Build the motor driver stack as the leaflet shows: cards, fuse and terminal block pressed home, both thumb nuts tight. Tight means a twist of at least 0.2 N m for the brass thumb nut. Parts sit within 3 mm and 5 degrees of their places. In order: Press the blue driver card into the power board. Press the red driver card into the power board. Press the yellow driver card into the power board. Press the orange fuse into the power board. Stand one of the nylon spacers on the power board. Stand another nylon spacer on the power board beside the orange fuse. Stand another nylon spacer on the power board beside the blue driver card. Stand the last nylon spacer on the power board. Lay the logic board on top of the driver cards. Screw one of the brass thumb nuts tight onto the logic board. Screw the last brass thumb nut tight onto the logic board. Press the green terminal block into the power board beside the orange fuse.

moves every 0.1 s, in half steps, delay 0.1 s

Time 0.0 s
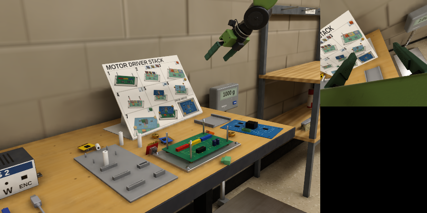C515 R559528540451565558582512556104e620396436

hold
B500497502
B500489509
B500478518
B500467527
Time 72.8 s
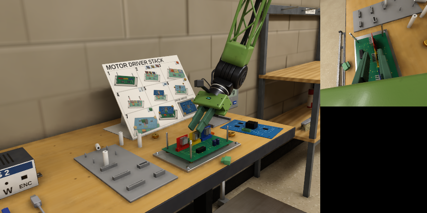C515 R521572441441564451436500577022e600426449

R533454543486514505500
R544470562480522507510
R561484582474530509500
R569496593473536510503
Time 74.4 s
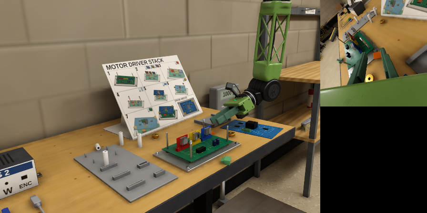C515 R542578473415539465473524593035e612440481

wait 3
R494510499498500501500
R489520498
R479532495
R477534492
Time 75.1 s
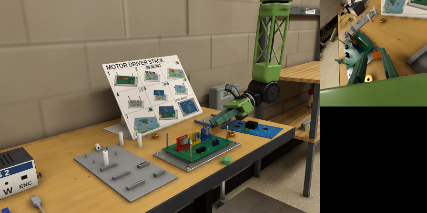C515 R541581473415539465473525593035e609444482

R483530493
R490520497
hold
hold
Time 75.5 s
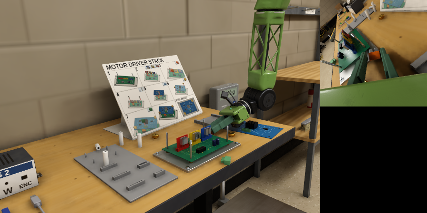C515 R537586472415538465473524593035e605448482

R500500500500500500465
hold
hold
hold
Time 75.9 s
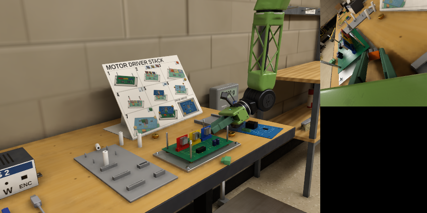C515 R537587472415538465473524593029e605448482

hold
hold
R500492500
R500482500
R500464500
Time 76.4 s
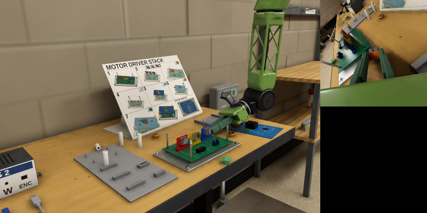C515 R537586472415538465473525593028e606447481

R498446501
R500426500
R500416497497502500500
R498422494490510497500
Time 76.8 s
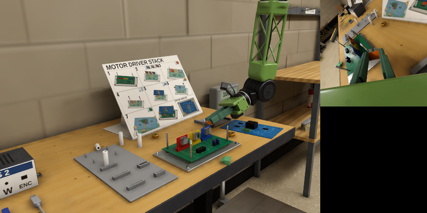C515 R537573472415538465473525593028e612434476

R495438489481518491500
R491462484471528486500
R491482477461538483500
R490500475452546480500
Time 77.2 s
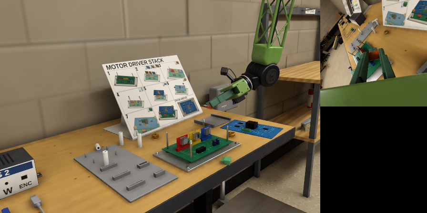C515 R536562469412540472490542590028e613424467

R490508473449552480500
R489510471447554481500
R490512468447554484500
R491512470446554487500
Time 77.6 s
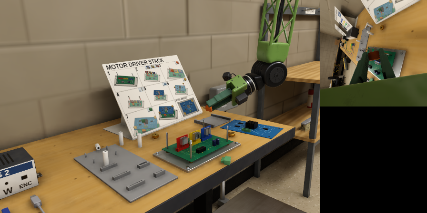C515 R534563463411545489528571564028e608421455

R489512471447556488500
R491510470447558491500
R491510470449558494500
R491510470450560499500
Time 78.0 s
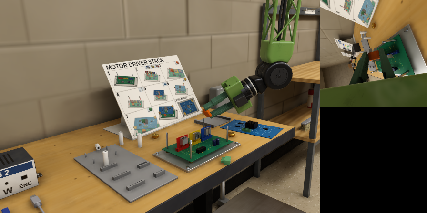C515 R532565457414551507551585515028e602419442

R490512468451560500500
R490512468451560503500
R490510468451560508500
R490510468453562509500
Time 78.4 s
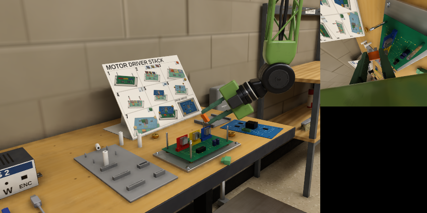C515 R530568450420556524545581462028e596418427

R490510468454562511500
R491510470454562515500
R491510470457562518500
R492512469458562520500
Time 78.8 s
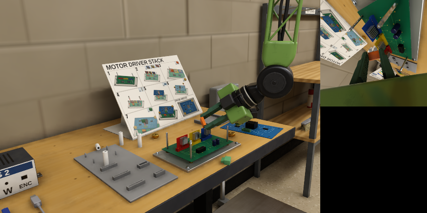C515 R528570444429559538510563423028e591419413

R492510469459562522500
R491510470460560523500
R491508470461560525500
R492508471462560527500
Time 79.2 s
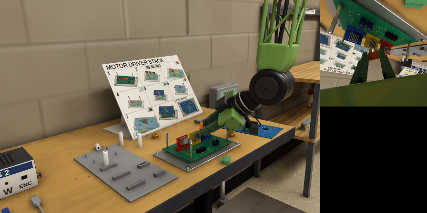C515 R526572437439561550464535413028e588420400

R493512473465556527500
R495514476473546524500
R496516481480536517500
R499516488488522511500
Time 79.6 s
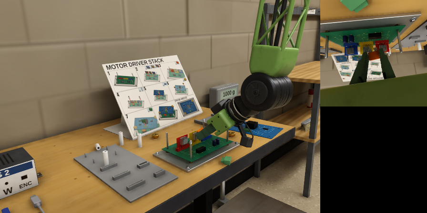C515 R525575431448563557430506429028e585423392

R498516494493510505500
R499512498497504502500
R500508500
hold
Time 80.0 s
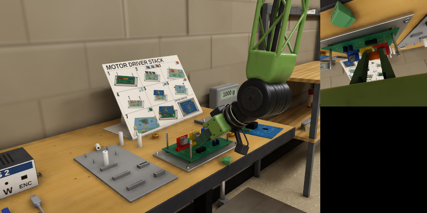C515 R525578430450564558424500435028e583425391

hold
hold
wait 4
R500502500
R500504500
